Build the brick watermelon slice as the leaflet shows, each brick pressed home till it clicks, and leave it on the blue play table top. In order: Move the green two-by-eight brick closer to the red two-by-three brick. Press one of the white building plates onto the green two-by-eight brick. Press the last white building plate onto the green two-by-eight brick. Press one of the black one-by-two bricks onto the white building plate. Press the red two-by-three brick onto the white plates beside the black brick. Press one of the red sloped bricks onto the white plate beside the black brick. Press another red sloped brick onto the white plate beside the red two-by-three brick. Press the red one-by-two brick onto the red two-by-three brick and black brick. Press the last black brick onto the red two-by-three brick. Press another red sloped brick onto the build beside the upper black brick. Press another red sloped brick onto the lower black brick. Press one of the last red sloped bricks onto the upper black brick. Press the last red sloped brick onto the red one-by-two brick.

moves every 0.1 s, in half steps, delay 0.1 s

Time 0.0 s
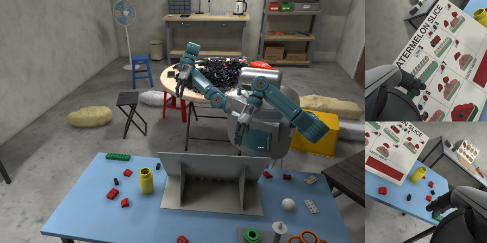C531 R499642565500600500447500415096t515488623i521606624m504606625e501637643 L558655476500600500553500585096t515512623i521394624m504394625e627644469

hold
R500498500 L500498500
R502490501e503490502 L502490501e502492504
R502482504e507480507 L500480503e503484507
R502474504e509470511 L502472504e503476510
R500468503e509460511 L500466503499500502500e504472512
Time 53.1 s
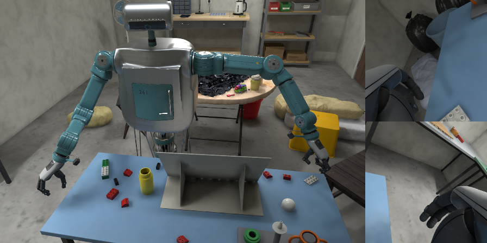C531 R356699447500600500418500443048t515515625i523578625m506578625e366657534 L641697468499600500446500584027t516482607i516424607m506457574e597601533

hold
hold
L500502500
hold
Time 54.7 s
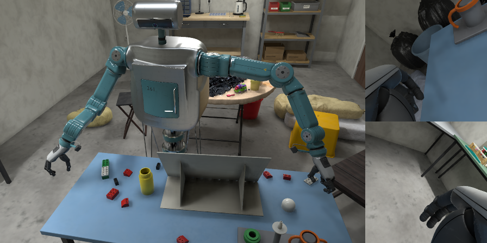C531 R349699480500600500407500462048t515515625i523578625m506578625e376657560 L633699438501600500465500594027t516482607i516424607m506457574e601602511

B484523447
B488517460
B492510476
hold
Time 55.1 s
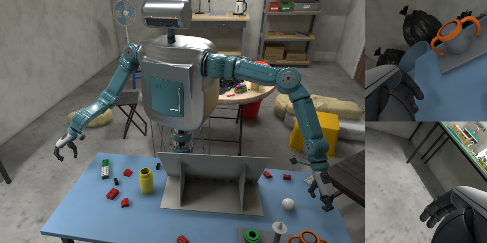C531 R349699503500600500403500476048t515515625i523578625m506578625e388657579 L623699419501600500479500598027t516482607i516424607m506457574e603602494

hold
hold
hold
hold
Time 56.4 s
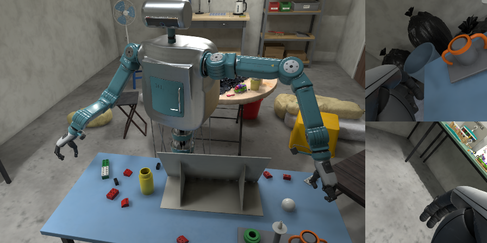C531 R349699503500600500403500477048t515515625i523578625m506578625e390657581 L623684421501600500474500597027t516482607i516424607m506457574e606593501

L545466613499484502500
L546488618499482502500e509470595
L545504620502482501500e504484591
L542516613502482501500e500498583
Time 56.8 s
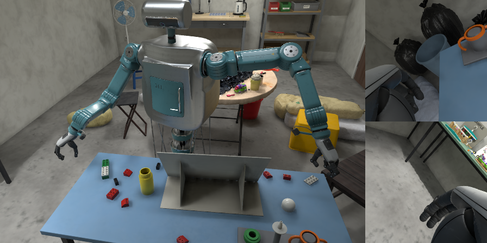C531 R349699503500600500403500477048t515515625i523578625m506578625e390657581 L632676443501600499462501593027t516482607i516424607m506457574e610585522

L538542598502484501500e499524570
L529568577500486500500e499554556
L516584543500488500500e501578530
L505586513502492501500e499586509
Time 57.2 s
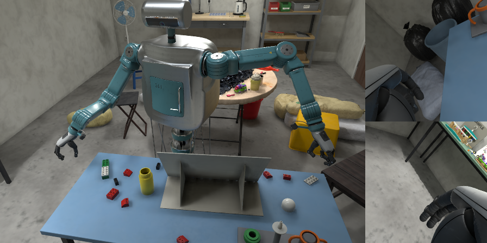C531 R349699503500600500403500477048t515515625i523578625m506578625e390657581 L640684465501600499451501587027t516482607i516424607m506457574e610590538

L500562500502496501500e497564500
L498536499e496534502
L499514502e498512503
Le500506500
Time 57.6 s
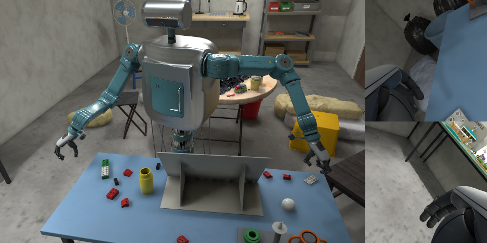C531 R349699503500600500403500477048t515515625i523578625m506578625e389657581 L641698466500600500448500585027t516482607i516424607m506457574e610603539

hold
hold
L502510501
L502522501
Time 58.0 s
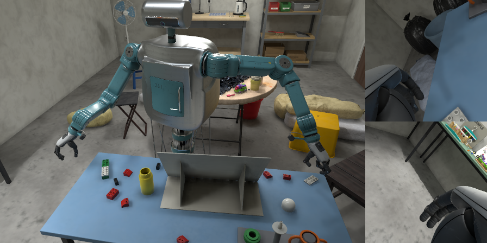C531 R349699503500600500403500477048t515515625i523578625m506578625e390657581 L641699466500600500448500585027t516482607i516424607m506457574e610604539

L503536502498498499500
L502546504
L502548504
L503544502
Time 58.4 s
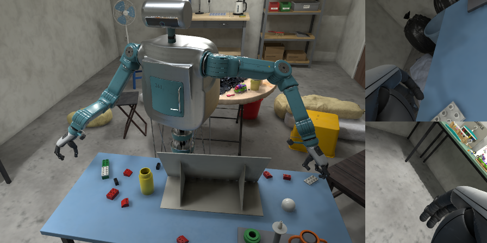C531 R349699503500600500403500477048t515515625i523578625m506578625e390657581 L641706467500600499447501585027t516482607i516424607m506457574e609611539

L502538501
L499532502
L500522500
L502514501
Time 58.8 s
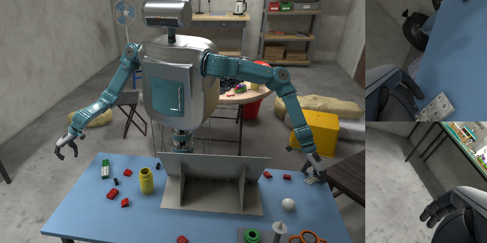C531 R349699503500600500403500477048t515515625i523578625m506578625e390657581 L641715467500600499447501585027t516482607i516424607m506457574e607618536

hold
hold
Lt500497500i500503501
Lt500495500i500505501
hold
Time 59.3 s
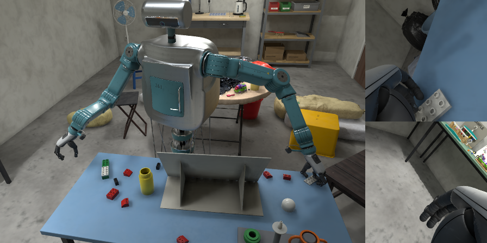C531 R349699503500600500403500477048t515515625i523578625m506578625e390657581 L641716467500600499447501585026t516482607i516424607m506457574e607618536

Li501505500
Li501505500
Lt501499500i501505500
Lt500504500i501505500
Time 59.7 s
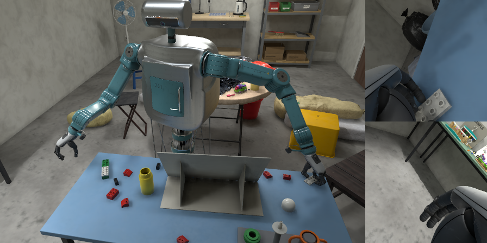C531 R349699503500600500403500477048t515515625i523578625m506578625e390657581 L642716467500600499447501585019t516477607i517431608m506457574e607618536

Li501505500
Lt500498499i500501499
Lt500493499i500503498m500500497
Lt500490498i500505497
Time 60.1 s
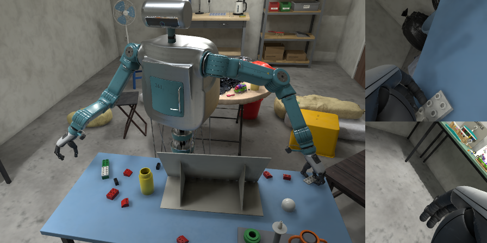C531 R349699503500600500403500477048t515515625i523578625m506578625e390657581 L642716467500600499447501585019t517480607i518435608m506457574e607618536

Lm501500497
Lt501493498i501508497m501500497
Lm500500497
Li501508497m500500497
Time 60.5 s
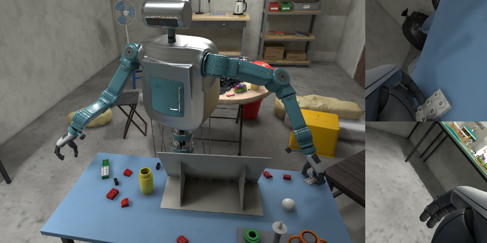C531 R349699503500600500403500477048t515515625i523578625m506578625e390657581 L641716467500600499447501585015t517476607i517434608m507457571e607618536

hold
Lm500500497
hold
L500500500m500500497
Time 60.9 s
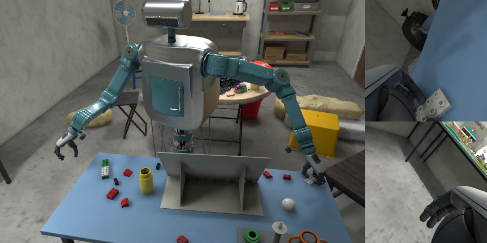C531 R349699503500600500403500477048t515515625i523578625m506578625e390657581 L641716467500600499447501585015t517476607i517434608m506457567e607618536

L500498500
L500490500
L500480500t499494497m500499498
L500476500
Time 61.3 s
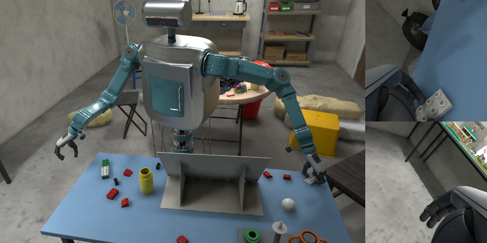C531 R349699503500600500403500477048t515515625i523578625m506578625e390657581 L641714467500600499447501585015t518475607i517434608m506457564e607618536

L498476499
L498480499
L500484500
hold
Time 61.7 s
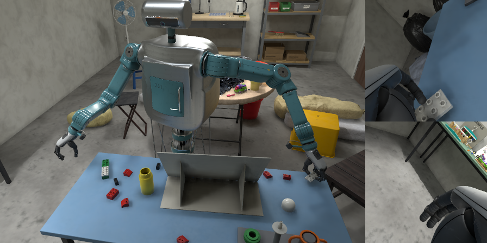C531 R349699503500600500403500477048t515515625i523578625m506578625e390657581 L641709467500600499447501585016t517475607i517433608m506456563e608614538

hold
hold
L493484500500504500500
L482464502500510500500
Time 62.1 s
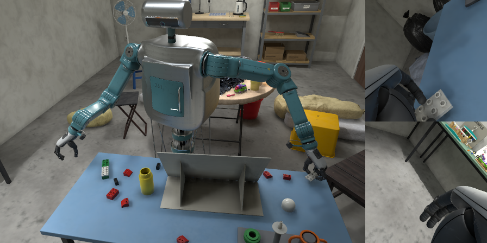C531 R349699503500600500403500477048t515515625i523578625m506578625e390657581 L641709467500600499448501585016t517475607i517433608m506456563e608613538

L465436505500522500500
L444414507500534500500
L417420510500542500500
L394438511500548500500
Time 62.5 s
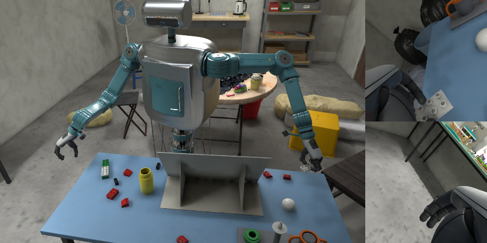C531 R349699503500600500403500477048t515515625i523578625m506578625e390657581 L632694468501600499465501594016t517475607i517433608m506456563e610599542

L381460511502554501500
L376476512500556503500
L373486510500560503500
L373490510502562501500
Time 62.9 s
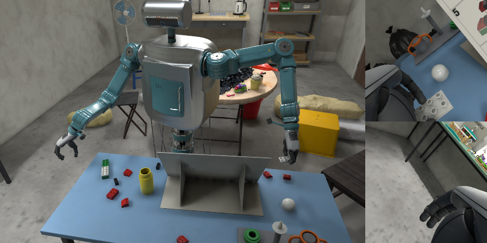C531 R349699503500600500403500477048t515515625i523578625m506578625e390657581 L607686471501600499503501600016t517475607i517433608m506456563e609585543

L370496513502564501500
L370500513500566503500
L373502513500566503500
L374504511502566501500
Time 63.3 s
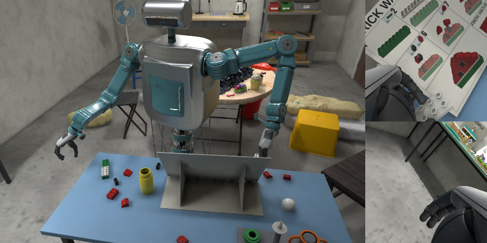C531 R349699503500600500403500477048t515515625i523578625m506578625e390657581 L579685474500600499549500587016t517475607i517433608m506456563e609580535

L376508512500564500500t498495497m500499500
L376510515502564501500
L375508517502562501500
L374508516502560501500
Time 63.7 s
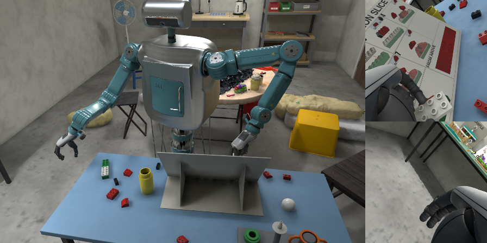C531 R349699503500600500403500477048t515515625i523578625m506578625e390657581 L552686477500600500584500554016t516475607i517433608m506455563e609581517

L375512514500558500500
L376518512500554500500
L376524512500550503500
L380528513500546503500
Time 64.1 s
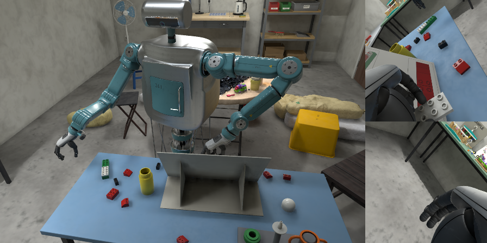C531 R349699503500600500403500477048t515515625i523578625m506578625e390657581 L525690480501600500599499515016t515475607i517433608m506455563e602590493

L395524509500538500500
L415518506500530500500
L442512505499518502500e461542465
L466506503499510502500
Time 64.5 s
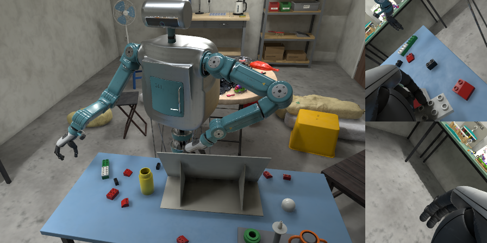C531 R349699503500600500403500477048t515515625i523578625m506578625e390657581 L504695482500600501599500489016t515475607i517433608m506455563e592610479

L486502500
hold
hold
B500499501
B502492508
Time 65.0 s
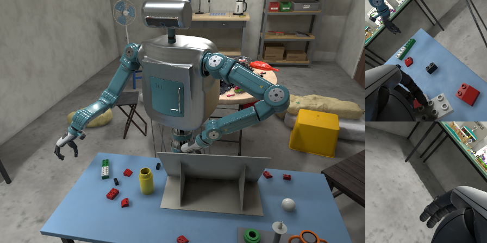C531 R349699503500600500403500477048t515515625i523578625m506578625e390657581 L501695482500600500599500486016t515475607i517433608m506455563e588613476

B504480521
B507467535
B510455546
B513447554
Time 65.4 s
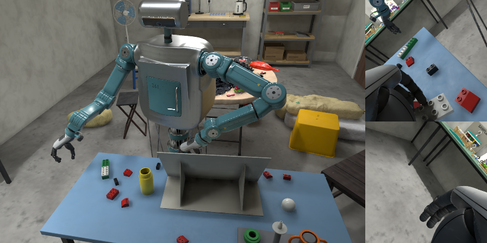C531 R346699498499600500404500471048t515515625i523578625m506578625e381657577 L499695485499600500600501492016t515475607i517433608m506455563e586613485

B514444558
B514444559
B513448555
B511455548
